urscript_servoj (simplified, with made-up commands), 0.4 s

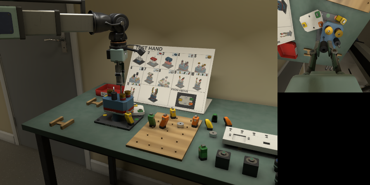R joints 32 87 88 96 0 -86 42, 597 -341 172, 1 0 -100, -96 -28 -1, 22. Torso joints 706. Base. Camera -176 -850 456, 82 45 -35, 47 -88 -2
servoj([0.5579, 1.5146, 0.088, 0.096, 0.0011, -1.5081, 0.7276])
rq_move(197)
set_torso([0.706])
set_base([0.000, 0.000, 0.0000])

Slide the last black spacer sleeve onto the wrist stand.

servoj([0.5515, 1.4534, 0.089, 0.097, -0.0001, -1.4473, 0.7340])
rq_move(255)
set_base([0.000, 0.000, 0.0004])
